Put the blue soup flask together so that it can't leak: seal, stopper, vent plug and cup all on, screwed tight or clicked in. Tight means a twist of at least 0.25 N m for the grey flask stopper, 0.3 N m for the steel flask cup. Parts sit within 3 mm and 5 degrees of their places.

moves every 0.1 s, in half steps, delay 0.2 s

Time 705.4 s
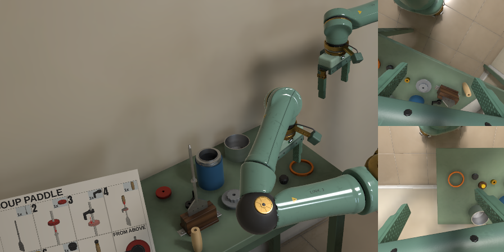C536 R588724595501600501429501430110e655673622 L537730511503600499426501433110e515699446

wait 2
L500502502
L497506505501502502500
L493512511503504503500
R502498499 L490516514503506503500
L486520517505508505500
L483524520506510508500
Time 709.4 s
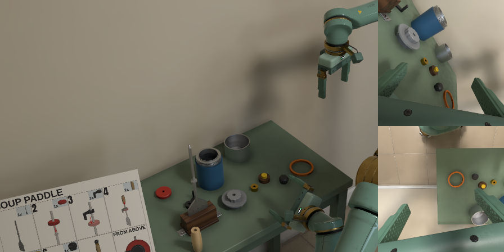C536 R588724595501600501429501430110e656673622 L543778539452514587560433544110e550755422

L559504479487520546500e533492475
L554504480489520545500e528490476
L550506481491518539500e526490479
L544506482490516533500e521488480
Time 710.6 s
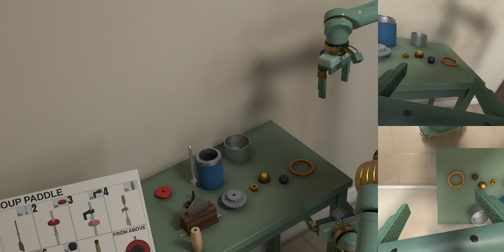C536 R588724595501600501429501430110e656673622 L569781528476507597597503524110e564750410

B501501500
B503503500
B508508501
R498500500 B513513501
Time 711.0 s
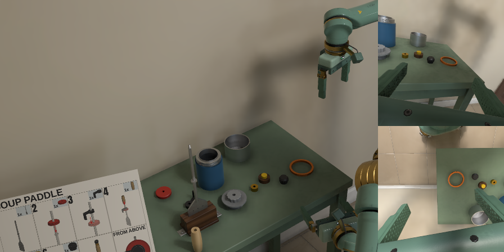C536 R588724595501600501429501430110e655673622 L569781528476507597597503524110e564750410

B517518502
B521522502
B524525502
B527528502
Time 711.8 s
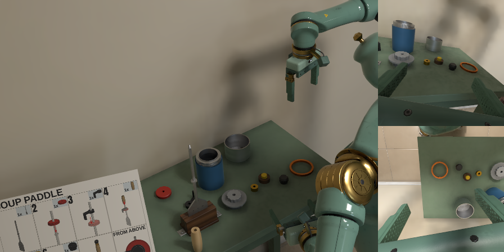C536 R562724595501600501430501429110e631673622 L544781527475507597597503525110e542750409

B530531503
B528529503
B526526502
B522523502
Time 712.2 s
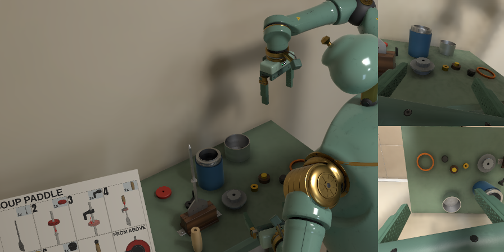C536 R542724594501600501430501428110e612673622 L525781527474507596597503526110e524750408

B518519502
B514515501
B510510501
hold
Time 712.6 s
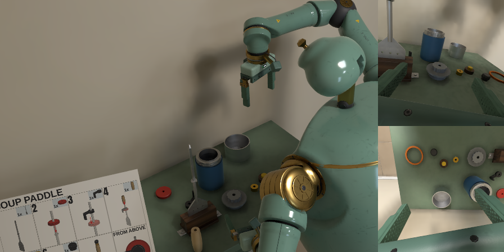C536 R529724593501600501431501428110e598673621 L513781526474507596596503526110e511750408

hold
hold
hold
hold
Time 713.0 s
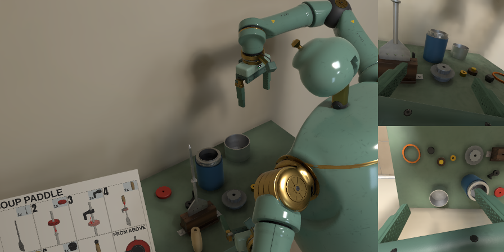C536 R527724593501600501431501428110e594673621 L510781526474507596596503526110e508750408

R510516500
R525534500
R537554501
R545566503500502500496
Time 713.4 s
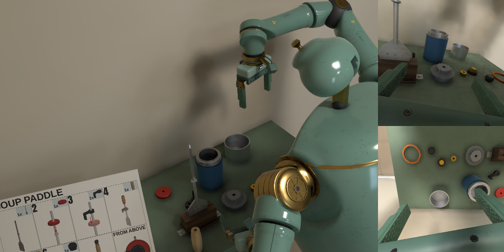C536 R528726593501600501431501428110e594674622 L510781526474507596596503526110e508750408

R549572504
R550572508
R550574506
R550576504500502500497
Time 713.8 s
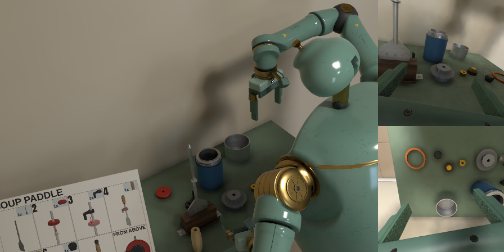C536 R537740594500600501430501428106e601681627 L510781526474507596596503526110e508750408

R549574504
R546574505
R547574503
R547574503500500500497
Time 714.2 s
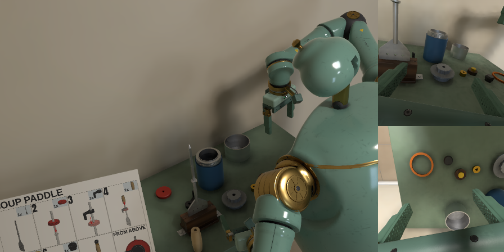C536 R548756595500600501430501429103e609690631 L510781526474507596596503526110e508750408

R549572502
R548574499500502500500
R546574499
R541574500500502500497
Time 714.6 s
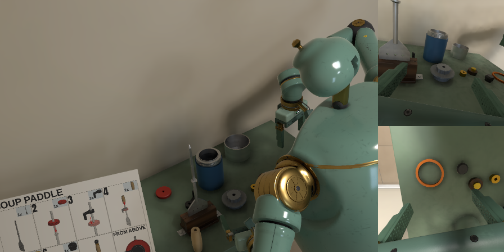C536 R557771596500600501430501429100e617699633 L510781526474507596596503526110e508750408

R531576501
R518578502500500500500
R508564500
R504544499
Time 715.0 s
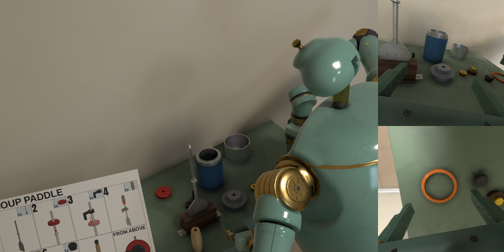C536 R565788596500600501429501430097e622708633 L510781526474507596596503526110e508750408

R502522499
hold
hold
hold
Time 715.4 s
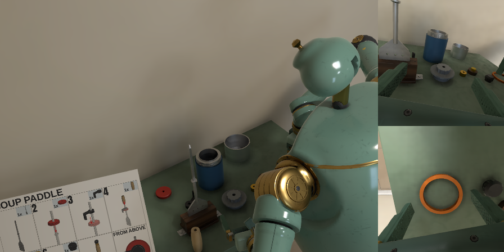C536 R565796596501600501429501430097e621713633 L510781526474507596596503526110e508750408

hold
R500506500
R500516500500500500497
R500524502
R499528504
R500524502
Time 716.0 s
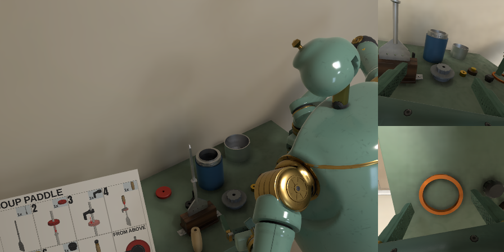C536 R565797596501600501429501430094e621714633 L510781526474507596596503526110e508750408

R500518500
hold
R500502500
hold
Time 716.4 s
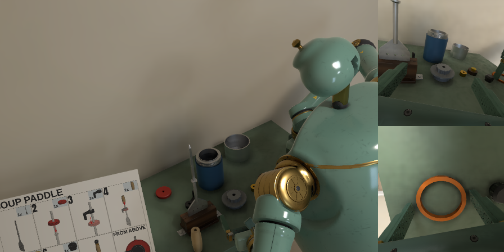C536 R565803596501600501429501430094e620717633 L510781526474507596596503526110e508750408

R500500500500500500496
hold
R500498500500500500496
hold
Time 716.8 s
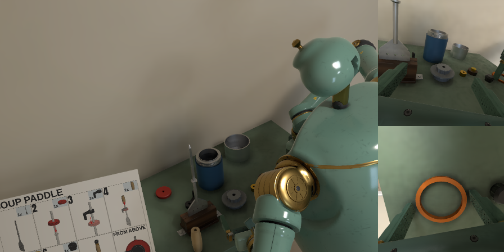C536 R565803596501600501429501430090e620717633 L510781526474507596596503526110e508750408

R500498500500500500496
hold
R500500500500500500496
hold
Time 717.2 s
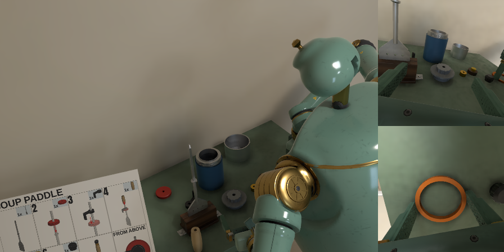C536 R565803596501600501429501430082e620717633 L510781526474507596596503526110e508750408

R500500498500500500496
hold
R500500498500500500505
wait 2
R500480500
R498458500
R492438498
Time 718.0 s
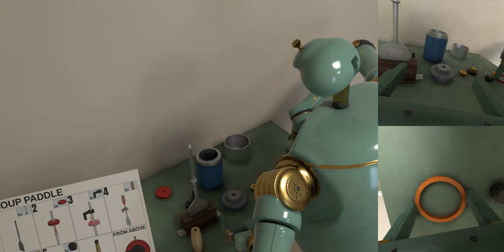C536 R565803596501600501429501430081e620717633 L510781526474507596596503526110e508750408

R486428497
R470430495
R452442495
R435456495
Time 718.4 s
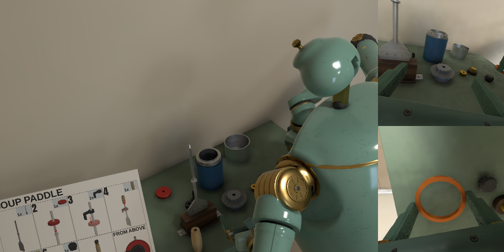C536 R564791596500600501429501430081e621711633 L510781526474507596596503526110e508750408

R425464494
R424468492
R424466490
R424466490
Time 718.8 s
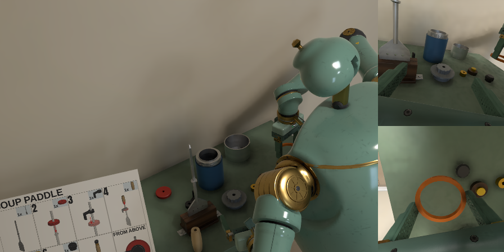C536 R551781595501600501429501430081e609706633 L510781526473507596596503526110e508750408

R424468490
R420468491
R420468491
R420470491
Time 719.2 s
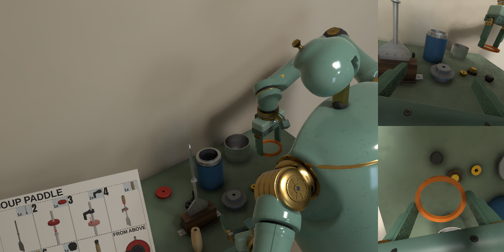C536 R535775593501600501429501430081e595702630 L510781526473507596596503526110e508750408

R420474489
R418482490
R417490492
R417498492
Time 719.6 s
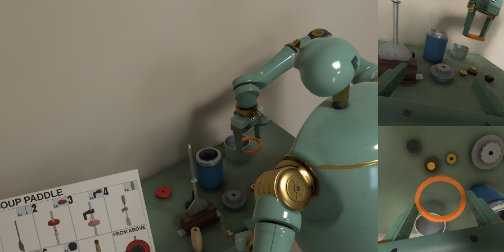C536 R519769591501600501429501430081e581699624 L510781526473507596596503526110e508750408

R417504492
R417506494
R419504495
R435502495
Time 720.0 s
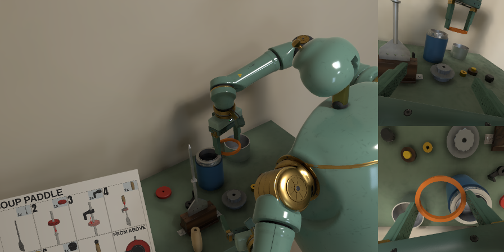C536 R501768589501600500429501430081e567700615 L510781526473507596596503526110e508750408

R458502496
R480502499
hold
hold
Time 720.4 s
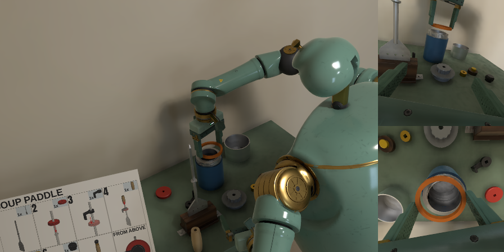C536 R487768588501600501429501430081e557702606 L510781526473507596596503526110e508750408

hold
R500510502
R498518501502500500500
R498516501
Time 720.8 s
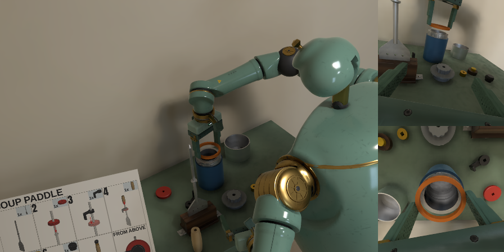C536 R487769588501600501429501430081e557702605 L510781526474507596596503526110e508750408

R500508502
R502504500
R502504500
R500506498
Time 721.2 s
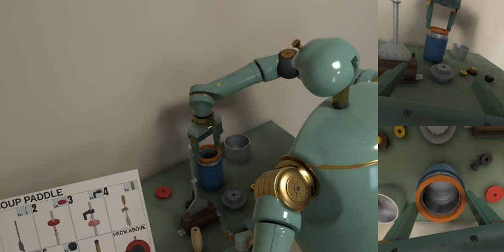C536 R486772589500600502429501430081e556704604 L510781526474507596596503526110e508750408

R500506500
hold
R500500500
hold
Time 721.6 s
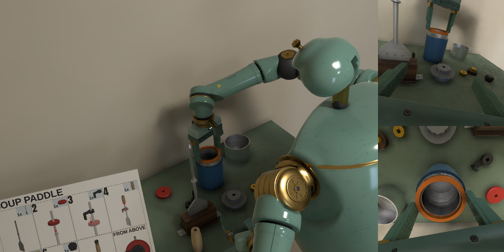C536 R486773588500600501429501430081e556705605 L510781526474507596596503526110e508750408

hold
R500502500
R500502498
R498504500
R498506500
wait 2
R500504500
R498502500500500500515
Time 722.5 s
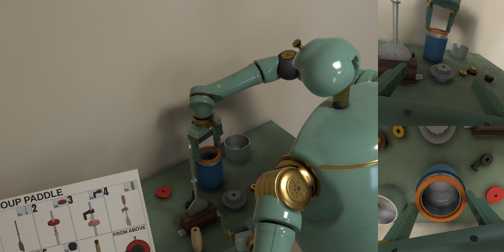C536 R486773588500600502429501430081e556705604 L510781526474507596596503526110e508750408

hold
hold
hold
hold
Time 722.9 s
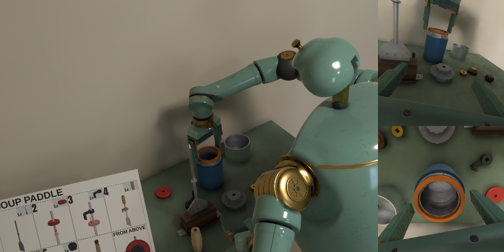C536 R486773588500600501429501430096e556705604 L510781526474507596596503526110e508750408

hold
R502480500
R505466497500500500496
R515464481
R526476461500498500496
R534488446
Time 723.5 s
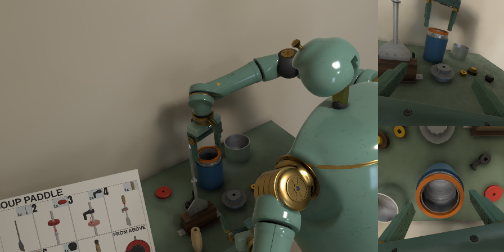C536 R486770588500600502429501430092e556703604 L510781526474507596596503526110e508750408

R537496441500498500496
R539506440
R542514438499498498496
R541526442499498498500
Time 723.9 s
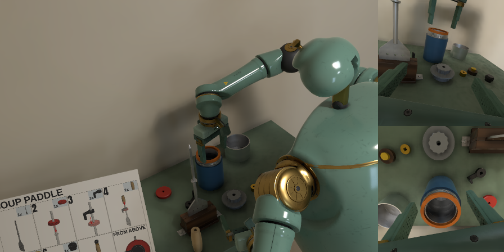C536 R492767578500600502430501429084e558699607 L510781526474507596596503526110e508750408

R536538447498498500496
R532548452500498500500e496536499
R526554459500498500496
R517562473
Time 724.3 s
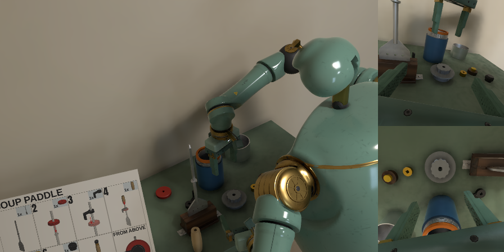C536 R500772567500600502431501428076e558702607 L510781526474507596596503526110e508750408

R509568488500500500496
R505556497
R502538499500500500496
R500518498
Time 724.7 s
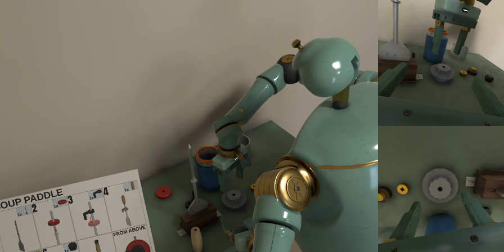C536 R504785561500600502431502428068e557710606 L510781526474507596596503526110e508750408

hold
hold
hold
R502508500500500500496
R504516501500500500494
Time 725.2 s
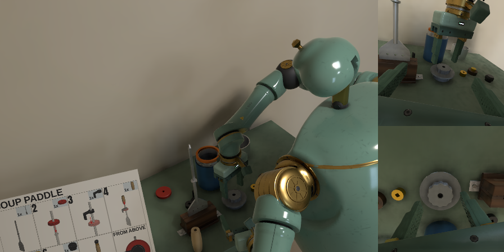C536 R504790560501600502431502428064e557714605 L510781526474507596596503526110e508750408

R504526499
R502530499
R502526500
R504518501
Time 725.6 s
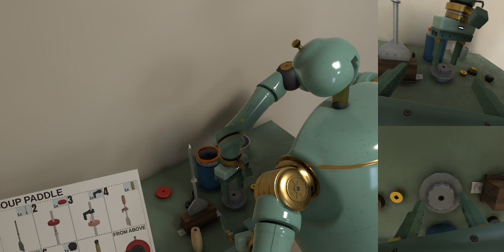C536 R505793560501600502431502428058e557716605 L510781526474507596596503526110e508750408

R504510501
hold
hold
R500500500498500500469
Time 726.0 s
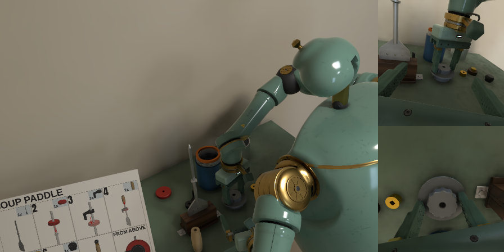C536 R505797561501600502431502427058e557718605 L510781526474507596596503526110e508750408

hold
R500500500500500500500
hold
hold
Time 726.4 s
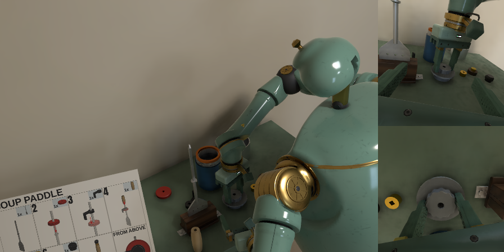C536 R505797561501600501431501427047e557718605 L510781526474507596596503526110e508750408

hold
R500482500
R500464498
R500442498
R498430500
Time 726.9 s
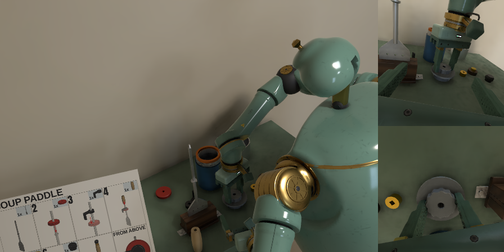C536 R505796561501600501431501427047e557718605 L510781526474507596596503526110e508750408

R500422502
R500422502e506458508 L500500502
R499426504 L500498516500496500500
R495430511 L498498533500492500500
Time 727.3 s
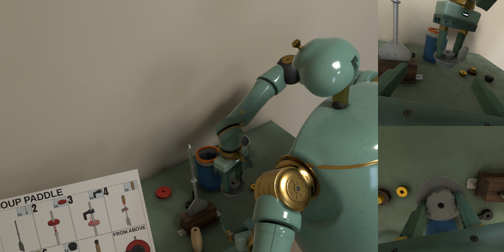C536 R505783561500600501431501427047e558709606 L510781526474507596596503526110e508750408

R485440527 L496500550498488500500
R476450541 L495502563498486500500
R471460553 L496502569498484500500
R468466556500498500500 L496502569498482500500
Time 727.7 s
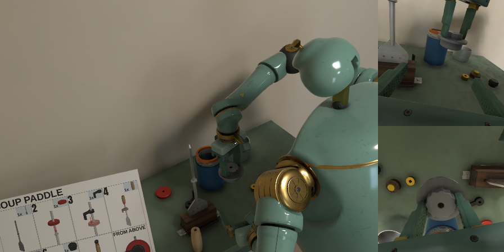C536 R503768563500600501431501427047e559700608 L510781532469507595595503531110e514758411

R464476557500488500500 L498504569498484500500
R462488557502478500500 L498504569498484500500
R459498560502470500500 L494504566498482500500
R459504560501470502500 L489504563499480498500
